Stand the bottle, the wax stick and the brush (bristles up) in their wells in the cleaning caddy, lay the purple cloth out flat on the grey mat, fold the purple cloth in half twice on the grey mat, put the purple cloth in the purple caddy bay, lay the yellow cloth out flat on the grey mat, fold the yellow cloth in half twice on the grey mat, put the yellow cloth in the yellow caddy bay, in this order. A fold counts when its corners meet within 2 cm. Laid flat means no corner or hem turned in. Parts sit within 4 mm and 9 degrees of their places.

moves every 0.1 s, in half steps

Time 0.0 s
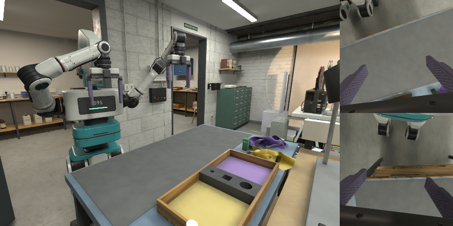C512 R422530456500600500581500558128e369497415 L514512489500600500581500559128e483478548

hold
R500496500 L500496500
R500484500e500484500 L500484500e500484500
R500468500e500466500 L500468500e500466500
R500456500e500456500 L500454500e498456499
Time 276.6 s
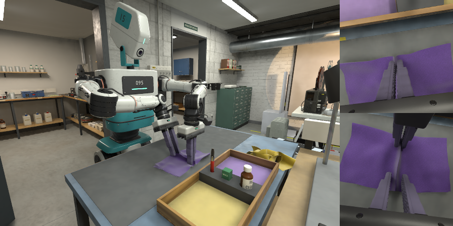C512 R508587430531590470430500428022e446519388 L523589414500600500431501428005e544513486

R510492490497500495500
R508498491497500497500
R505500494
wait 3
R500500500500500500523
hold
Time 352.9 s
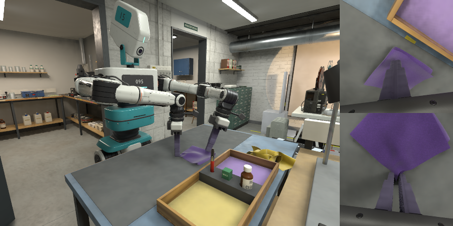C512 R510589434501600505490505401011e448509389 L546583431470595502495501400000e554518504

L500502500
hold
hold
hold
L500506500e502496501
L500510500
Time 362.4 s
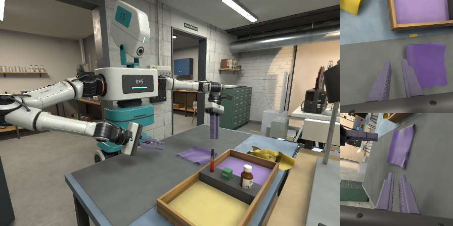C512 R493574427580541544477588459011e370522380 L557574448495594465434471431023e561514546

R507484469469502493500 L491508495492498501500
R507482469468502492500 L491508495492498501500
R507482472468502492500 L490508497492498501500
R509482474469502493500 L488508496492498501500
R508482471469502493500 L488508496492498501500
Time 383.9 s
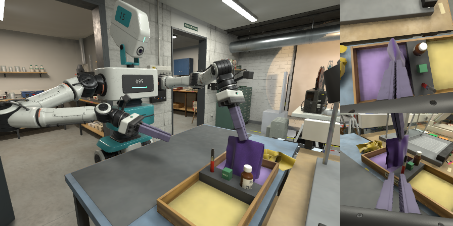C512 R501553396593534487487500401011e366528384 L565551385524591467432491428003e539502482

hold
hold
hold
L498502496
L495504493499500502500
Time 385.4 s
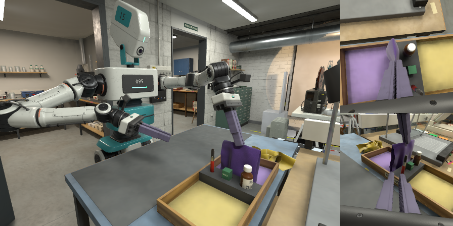C512 R501553396593534487487500401011e366528384 L559554378522591466432489428003e533502476

L492502491
L495500493
L497500495
hold
hold
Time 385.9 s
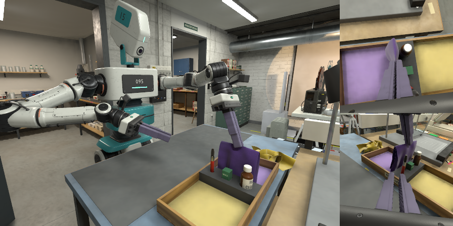C512 R501553396593534487487500401011e366528384 L558554377522591466432489428003e530502474

L500500500
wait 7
L502500501
L503500505
L504502511
L507504513498500499500
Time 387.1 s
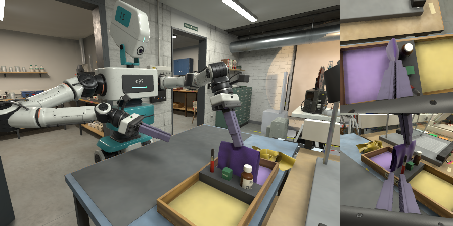C512 R501553396593534487487500401011e366528384 L558554378522591466432489428003e532503475

L507504513
L508506512
L508508512499502502500
L508508509
L510508510497500503500e517500517
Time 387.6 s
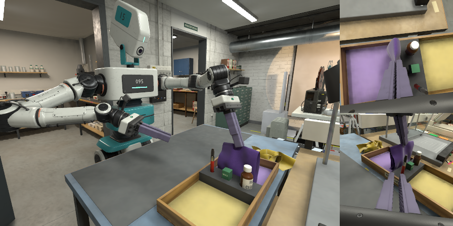C512 R501553396593534487487500401011e366528384 L561556381522591464431488429003e538505480

L510508510
L511506512497500503500
L511508512497500503500
L511508512497500503500
L510508510497500503500
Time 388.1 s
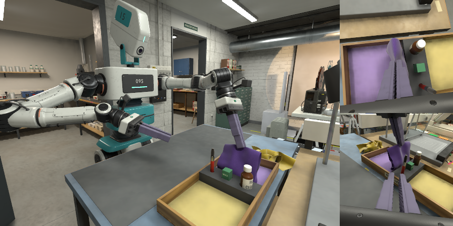C512 R501553396593534487487500401011e366528384 L563558384520590462432485429003e542506485

L510508510497500503500
L510508510497500503500
L508506509497500503500
L506504505
L503502503
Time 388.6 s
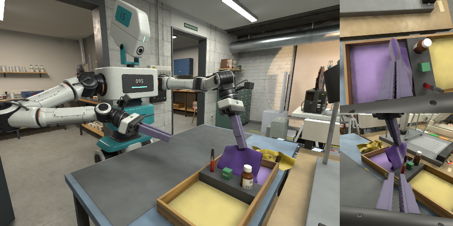C512 R501553396593534487487500401011e366528384 L566560387518590460432482429003e545508488

hold
hold
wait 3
L502500501
L503500503
L508500506499500502500
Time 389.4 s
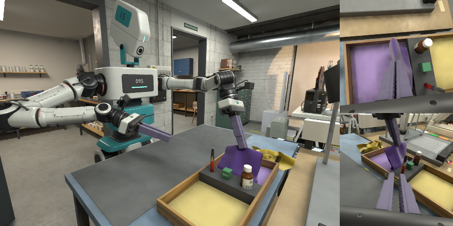C512 R501553396593534487487500401011e366528384 L566560387518590460432482429003e546508489

L511498509
L511498512497500503500
L511498514
L514500514497500500500
L514500514499500502500
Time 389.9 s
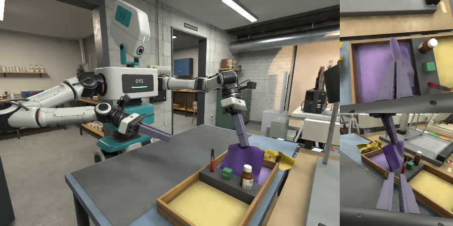C512 R501553396593534487487500401011e366528384 L570560390516589458432479429003e549509493

L514502514497500503500
L514502514497500503500
L514504514497500503500
L511504514497500503500
L511506514496500505500
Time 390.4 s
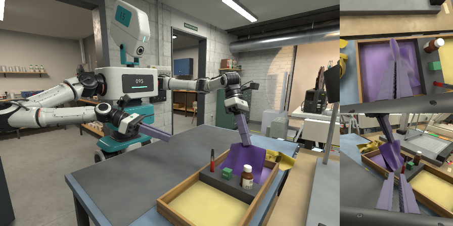C512 R501553396593534487487500401011e366528384 L573560394514589456433475430003e552511498

L514508514496500505500
L513508513496500502500
L514506511496500502500
L512504510497500503500
L508504509497500503500
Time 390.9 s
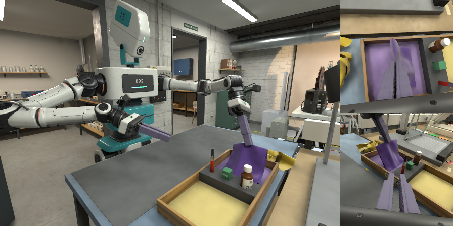C512 R501553396593534487487500401011e366528384 L577562398511587453434471431003e554513503

L505504507
L505502504499500502500
hold
hold
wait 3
L498500499
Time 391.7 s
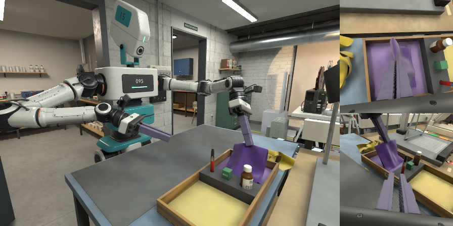C512 R501553396593534487487500401011e366528384 L578563399510587452434469431003e555514504

L497502497
L494504495
L492506494499500502500
L490508490497500503500
L489508488497500503500
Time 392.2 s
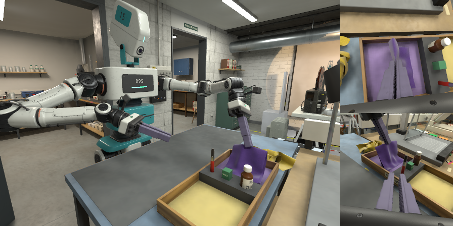C512 R501553396593534487487500401011e366528384 L577564398509587451435468431003e554515504

L488510490497500503500
L489510491495500503500
L494512492493500505500
L497512495493500505500
L497512495496500505500
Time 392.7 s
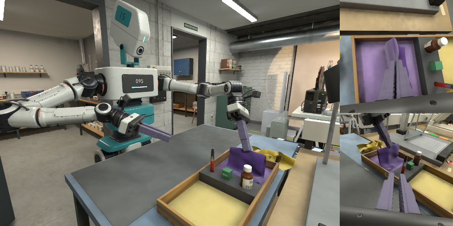C512 R501553396593534487487500401011e366528384 L574567395506585447436462433003e554518504

L497512497497500503500
L498508499497500503500
L500504500
L500502500
hold
